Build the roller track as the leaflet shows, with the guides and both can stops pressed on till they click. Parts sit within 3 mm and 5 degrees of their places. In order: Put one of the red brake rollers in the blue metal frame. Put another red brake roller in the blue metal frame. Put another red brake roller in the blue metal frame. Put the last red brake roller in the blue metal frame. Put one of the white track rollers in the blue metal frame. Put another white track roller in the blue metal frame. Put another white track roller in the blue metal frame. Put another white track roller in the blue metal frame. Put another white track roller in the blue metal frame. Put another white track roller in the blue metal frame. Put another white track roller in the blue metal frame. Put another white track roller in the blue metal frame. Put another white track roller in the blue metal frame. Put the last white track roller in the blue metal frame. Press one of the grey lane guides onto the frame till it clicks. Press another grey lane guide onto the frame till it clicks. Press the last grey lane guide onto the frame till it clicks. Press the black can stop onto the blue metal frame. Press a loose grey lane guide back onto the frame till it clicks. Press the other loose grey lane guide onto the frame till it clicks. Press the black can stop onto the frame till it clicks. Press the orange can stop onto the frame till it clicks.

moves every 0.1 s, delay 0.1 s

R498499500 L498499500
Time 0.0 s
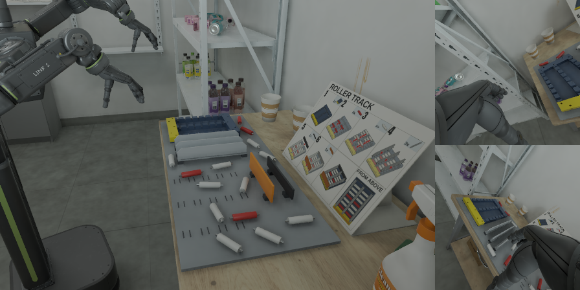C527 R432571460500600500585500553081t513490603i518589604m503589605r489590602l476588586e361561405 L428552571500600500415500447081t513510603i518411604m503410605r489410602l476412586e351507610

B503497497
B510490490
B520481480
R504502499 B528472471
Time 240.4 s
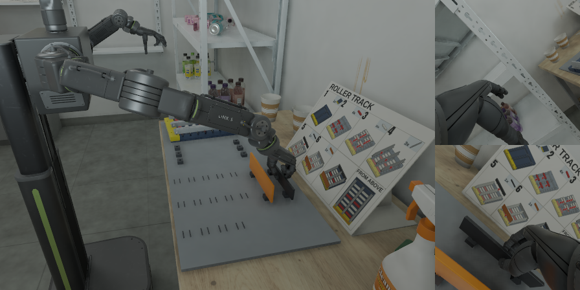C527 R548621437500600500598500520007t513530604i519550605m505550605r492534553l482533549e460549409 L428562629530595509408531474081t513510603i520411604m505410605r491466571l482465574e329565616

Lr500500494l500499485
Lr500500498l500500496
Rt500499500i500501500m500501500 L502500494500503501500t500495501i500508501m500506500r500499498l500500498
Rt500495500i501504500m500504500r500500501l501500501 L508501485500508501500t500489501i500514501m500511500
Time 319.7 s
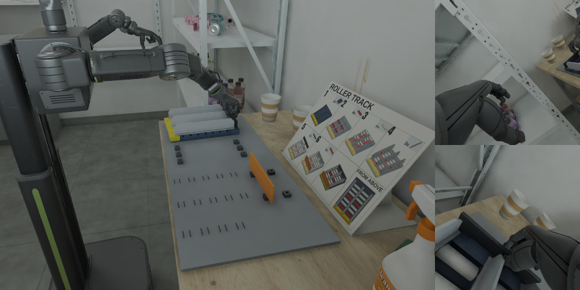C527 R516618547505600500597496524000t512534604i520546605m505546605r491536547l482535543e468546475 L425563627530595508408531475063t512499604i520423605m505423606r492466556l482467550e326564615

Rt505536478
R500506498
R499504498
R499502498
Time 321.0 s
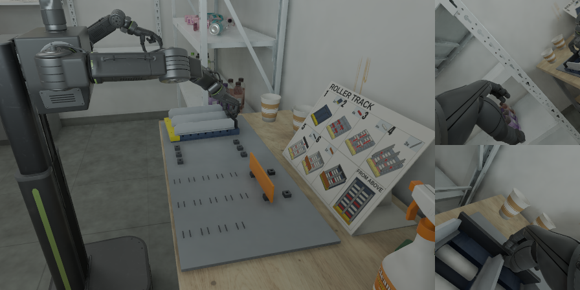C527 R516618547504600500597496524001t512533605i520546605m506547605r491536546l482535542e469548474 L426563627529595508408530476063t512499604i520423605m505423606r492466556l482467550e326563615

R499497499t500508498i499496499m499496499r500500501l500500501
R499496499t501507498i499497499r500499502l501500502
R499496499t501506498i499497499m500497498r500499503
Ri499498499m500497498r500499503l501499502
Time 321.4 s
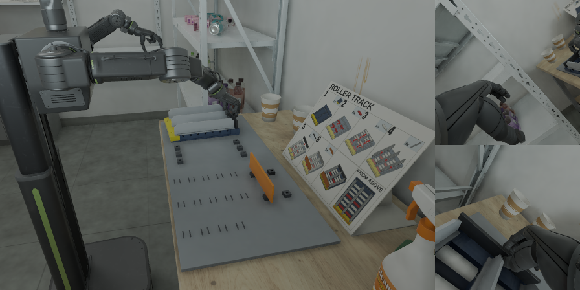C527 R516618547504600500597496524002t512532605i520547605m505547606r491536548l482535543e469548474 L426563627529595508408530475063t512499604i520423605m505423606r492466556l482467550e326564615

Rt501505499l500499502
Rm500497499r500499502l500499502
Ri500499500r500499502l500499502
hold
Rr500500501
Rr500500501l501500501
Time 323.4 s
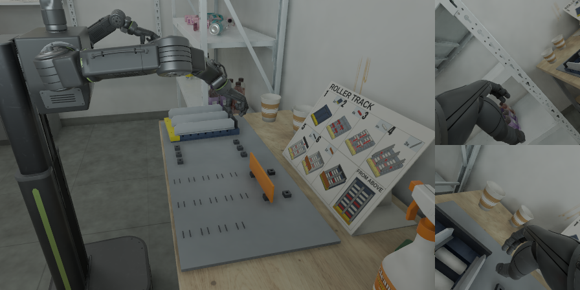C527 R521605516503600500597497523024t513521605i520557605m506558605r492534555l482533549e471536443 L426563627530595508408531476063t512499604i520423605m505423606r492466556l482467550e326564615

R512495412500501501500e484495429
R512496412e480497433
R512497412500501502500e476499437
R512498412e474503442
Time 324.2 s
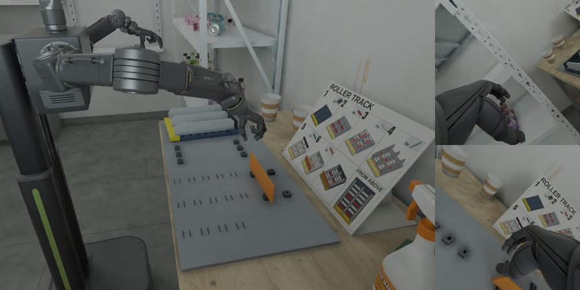C527 R529604460501600501598499521024t513521605i520557605m506558605r492534556l482533550e456536404 L426563627530595508408531476063t512499604i520423605m505423606r492466556l482467550e326564615

R511502418
R510504427
R508507443
R505511462
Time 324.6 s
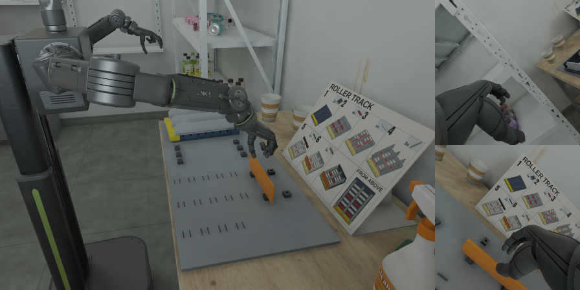C527 R532605438501600501598499521024t513521605i520557605m506558605r492534556l482533550e449538396 L426563627529595508408530476063t512499604i520423605m505423606r492466556l482467550e326564615

R502511479499501500500
hold
hold
hold
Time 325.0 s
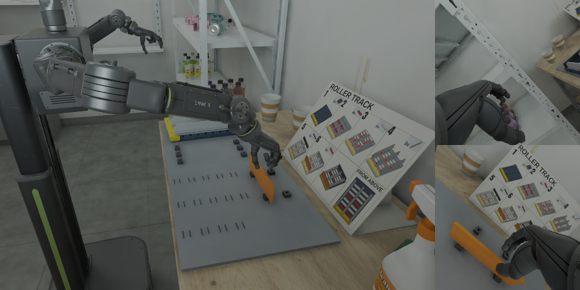C527 R534608431501600500598499520024t513521605i520557605m506558605r492534556l482533550e447541394 L426563627529595508408530475063t512499604i520423605m505423606r492466556l482467550e326564615

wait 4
R500499501
hold
R499499501
hold
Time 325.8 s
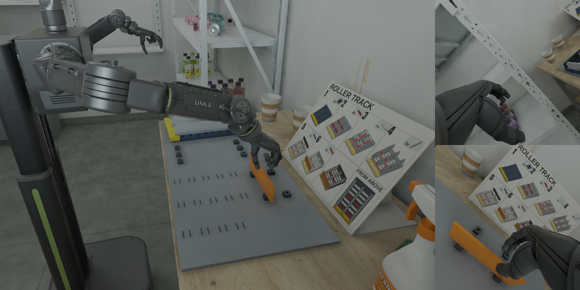C527 R534608431501600500598499520024t513521605i520557605m506558605r492534556l482533550e447541394 L426563627529595508408530475063t512499604i520423605m505423606r492466556l482467550e326564615

hold
R499500500
hold
R499503500
R499509499
R499515499
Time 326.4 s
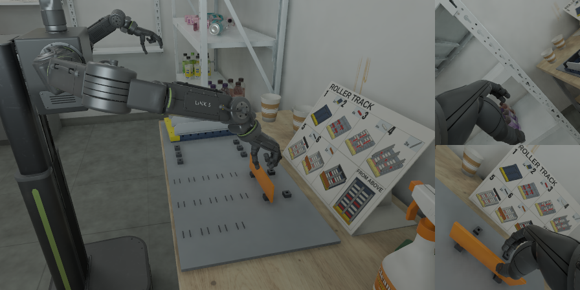C527 R534608431501600500598499520024t513521605i520557605m506558605r492534556l482533550e447541394 L426563627529595508408530475063t512499604i520423605m505423606r492466556l482467550e326564615

R498520499
R498519500
R498515500
R499509500
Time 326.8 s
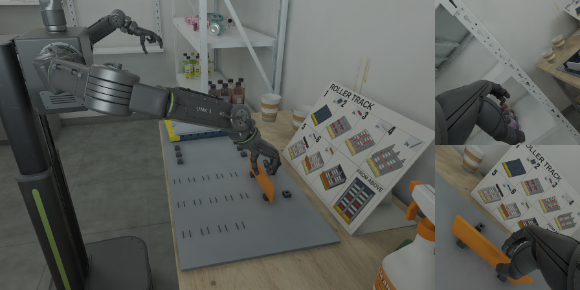C527 R533614431501600500598499520024t513521605i520557605m506558605r492534556l482533550e448543395 L426563627529595508408530475063t512499604i520423605m505423606r492466556l482467550e326564615

hold
hold
hold
hold
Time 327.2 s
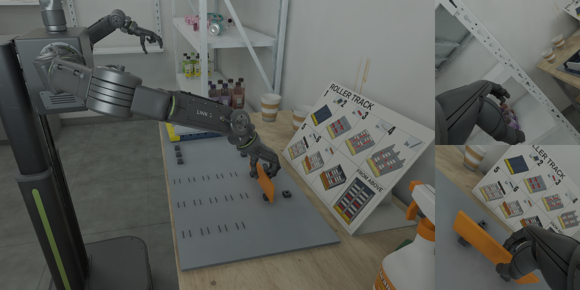C527 R533616431501600500598499520024t513521605i520557605m506558605r492534556l482533550e449543395 L426563627529595508408530475063t512499604i520423605m505423606r492466556l482467550e326564615

Rt500506500i500495500m500495500
R499500499
Rt500506500i500494500m500495500
Rt500506500i500494500m500495500
Rt500506500i500494500m500495500
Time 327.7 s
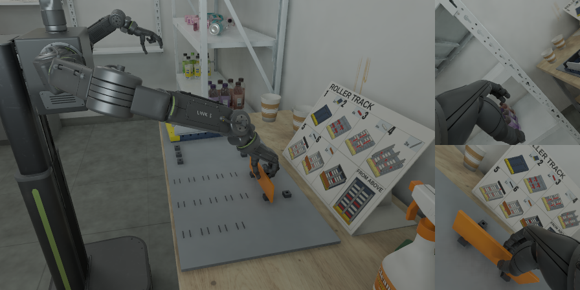C527 R533616431501600500598499520010t513528605i520550606m506551605r492534556l482533550e449543395 L426563627529595508408530475063t512499604i520423605m505423606r492466556l482467550e326564615

Rt500506500i500494500m500495500
Rt500506499i500494499m500495500
Rt500501499i500499499m500495500
Rt501510497i499494498m499497499
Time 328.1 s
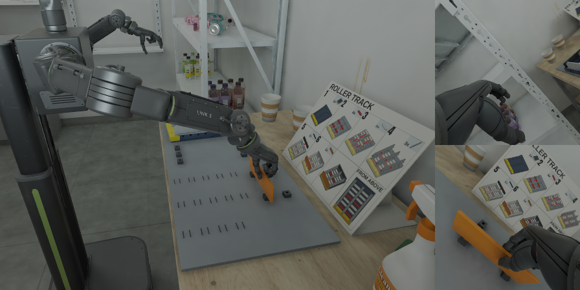C527 R533616431501600500598499520003t513530605i520546606m506546606r492534556l482533550e449543395 L426563627529595508408530475063t512499604i520423605m505423606r492466556l482467550e326564615

Rt503525489i497488495m499492495r500500498l500500498
Rt505537479i496482491m499486490l501500498
Rt506539476i495480490m499483489r500500497l501500498
R499498500t506537476i495479489l501500498
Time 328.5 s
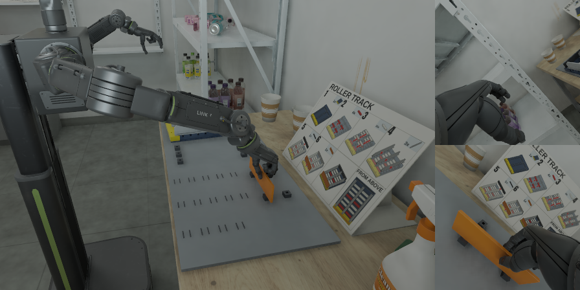C527 R533617431501600500598499520000t512533605i519546606m504546605r492534554l482533548e449543395 L426563627529595508408530475063t512499604i520423605m505423606r492466556l482467550e326564615

R499496500r500500498
R499493500r500500498l500500498
R499491500t506537477r500500498l500500498
R499489500
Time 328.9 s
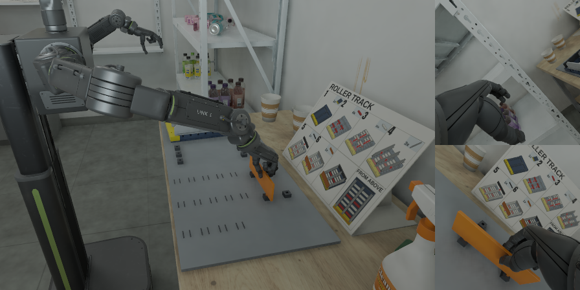C527 R534615431501600500598499520000t513534604i521546606m504546605r492534551l482533546e449543395 L426563627529595508408530475063t512499604i520423605m505423606r492466556l482467550e326564615

R499487500r500500498l500501498
R499487500
R499487500
R499490500r500501498l500501499
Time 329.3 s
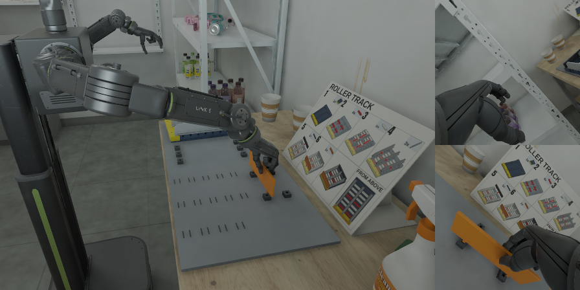C527 R534612431501600500598499520000t513534604i521546606m504546605r492534549l482534544e448542395 L426563627529595508408530475063t512499604i520423605m505423606r492466556l482467550e326564615

hold
hold
hold
hold
R497492502
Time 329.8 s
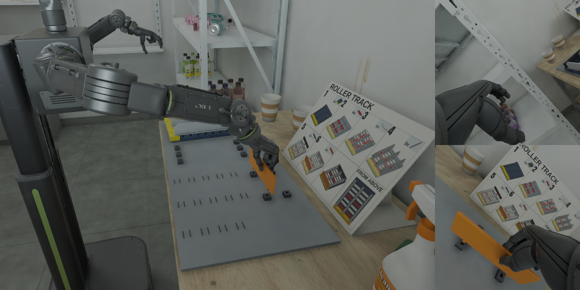C527 R534610431501600500598499520000t513534604i521546606m504546605r492535548l482535543e447542394 L426563627529595508408530476063t512499604i520423605m505423606r492466556l482467550e326564615

R494483505r499501499
R490471510501499500500
R485463515
R477459525
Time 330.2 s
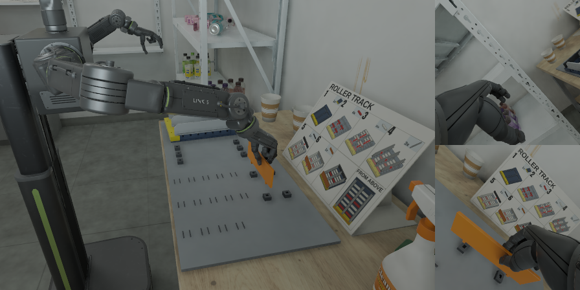C527 R531603434501600501598499520000t513534604i521546606m504546605r491536547l482535543e445540392 L426563627529595508408530476063t512499604i520423605m505423606r492466556l482467550e326564615

R469461534e490488493
R462471544e494490496
R457482550501499500500e498493499
R455492555e504495504
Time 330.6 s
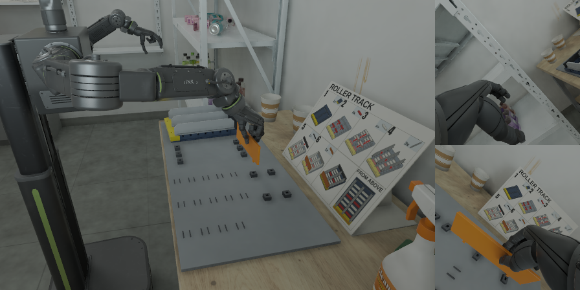C527 R522593444501600501598499521000t513534604i521546606m504546605r491536547l482535543e443538391 L426562627529595508408530475063t512499604i520423605m505423606r492466556l482467550e326564615

R454496556e509493509
R453498557501499500500e512492511
R452499556e517491517
R452500556501499500500e521491522
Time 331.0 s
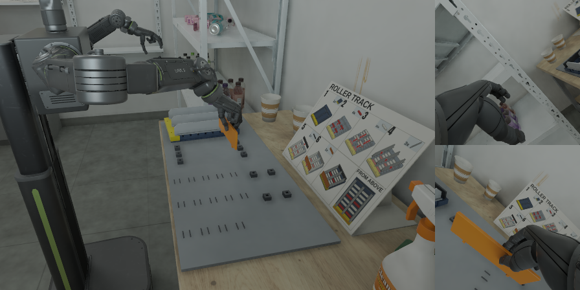C527 R506592465502600502598498522000t513534604i521545606m504546605r491536547l482535543e446535394 L426563627529595508408530475063t512499604i520423605m505423606r492466556l482467550e326564615

R452500555e524489526
R452500555501499500500e527488532
R453499555t505536477i494478488m499483489r500501500
R453499555502499500500e530487545
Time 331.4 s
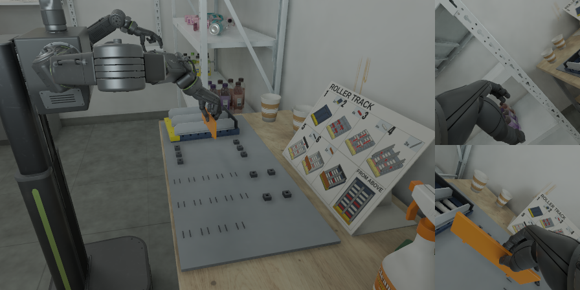C527 R493592481502600502597497522000t513534604i521545606m505546605r491536547l482535543e452532400 L426563627529595508408530475063t512499604i520423605m505423606r492466556l482467550e326564615

R453499555e529477556
R452499555e525465567
R452498555501499500500e518455579
R453498554e509451585
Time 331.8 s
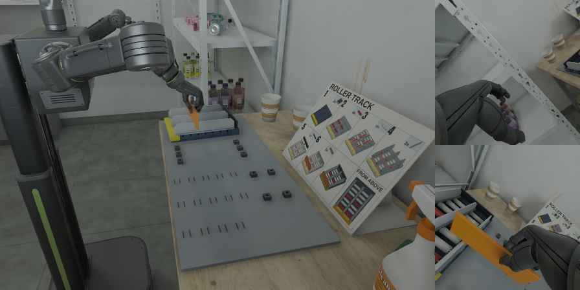C527 R478592499502600504597497523000t513534604i520545606m506546605r491536547l482535543e462526417 L426563627529595508408530475063t512499604i520423605m505423606r492466556l482467550e326564615

R453498553e498450590
R453500552501499500500e489455591
R455503549e486470585
R461510542e489489572
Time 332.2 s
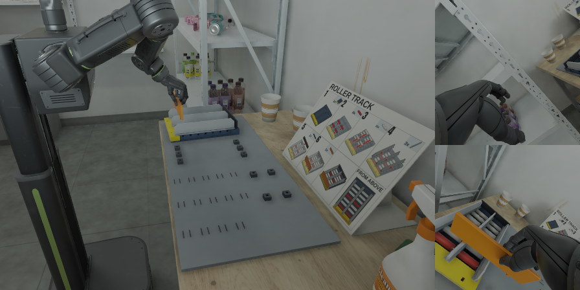C527 R464591517503600504597496523000t513534604i520545606m506546605r491536547l482535543e463510446 L426563627529595508408530475063t512499604i520423605m505423606r492466556l482467550e326564615

R469516534501500500500
R480520522
R489519512
R494513504
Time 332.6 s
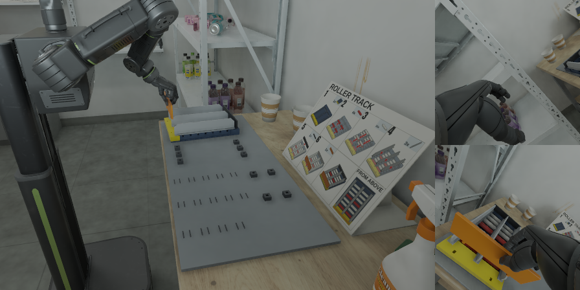C527 R454597528503600504597496523000t512534604i520545606m506546605r491536547l482535543e461508466 L426563627529595508408530475063t512499604i520423605m505423606r492466556l482467550e326563615

R497507500
hold
hold
hold
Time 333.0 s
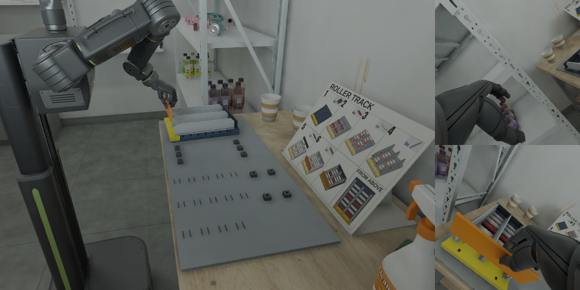C527 R454599529503600505597496524000t512534604i520545606m506546605r491536547l482535543e461511470 L426563627530595508408530475063t512499604i520423605m505423606r492466556l482467550e326563615

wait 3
R500499498
hold
hold
R499499498
hold
hold
R499505498501501500500
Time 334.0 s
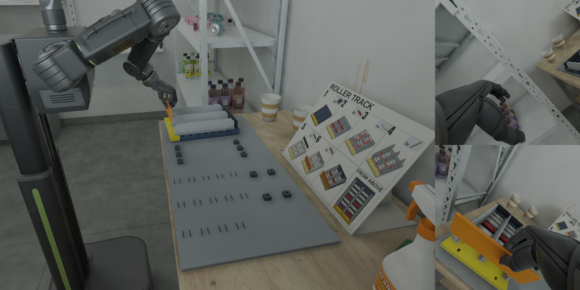C527 R454599529503600505597496524000t512534604i520545606m506546605r491536547l482535543e462511469 L426563627529595508408530475063t512499604i520423605m505423606r492466556l482467550e326563615

R499510498
R499515498502501499500
R500517499
R499517499
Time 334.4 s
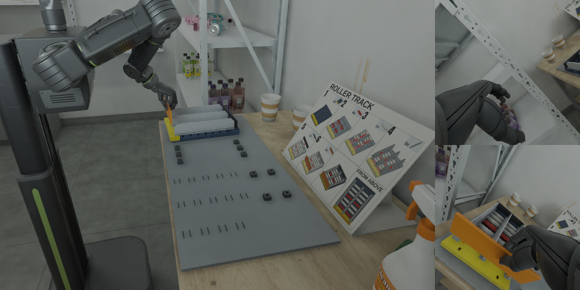C527 R454602528503600505597496523000t512534604i520545606m506546605r491536547l482535543e462513470 L426563627529595508408530475063t512499604i520423605m505423606r492466556l482467550e326563615

R499516499500500500500
R499513499e501508507
R499508499e500504505
hold
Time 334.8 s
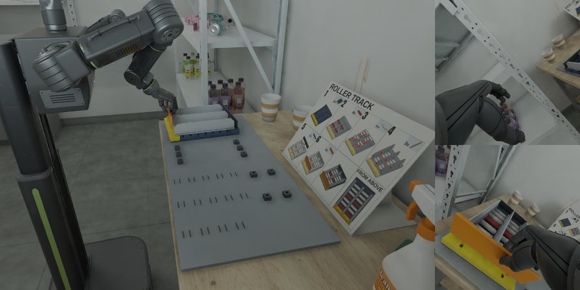C527 R454608529503600506597495522000t512534604i520545606m506546605r491536547l482535543e463518473 L426563627529595508408530475063t512499604i520423605m505423606r492466556l482467550e326564615

hold
hold
hold
R500501499
R500503499501501500500
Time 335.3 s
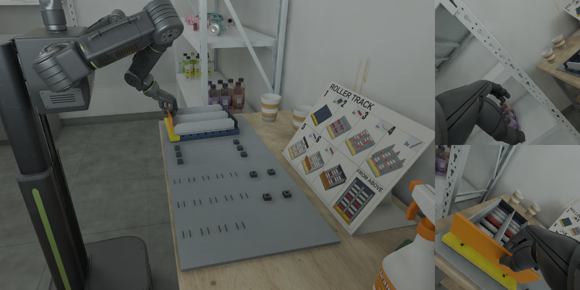C527 R454608529503600506597495522000t512534604i520545606m506546605r491536547l482535543e463518473 L426563627529595508408530475063t512499604i520423605m505423606r492466556l482467550e326564615

R500504499
R499505499
R499505499
R499505499
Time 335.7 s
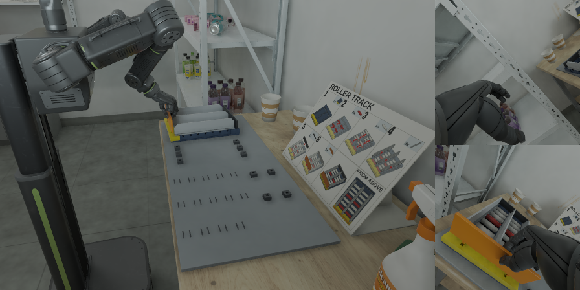C527 R454610529503600506598495522000t512534604i520545606m506546605r491536547l482535543e464519474 L426563627529595508408530475063t512499604i520423605m505423606r492466556l482467550e326564615

R499504499
R499504498t507536477
R499504498
R499504498
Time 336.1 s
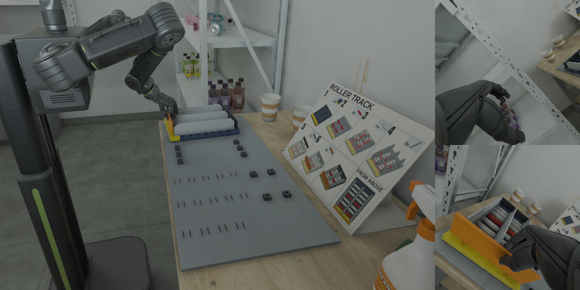C527 R454612529503600507598495522000t513534604i520545606m506546605r491536547l482535543e464521474 L426563627529595508408530475063t512499604i520423605m505423606r492466556l482467550e326564615

hold
hold
R500500499
hold
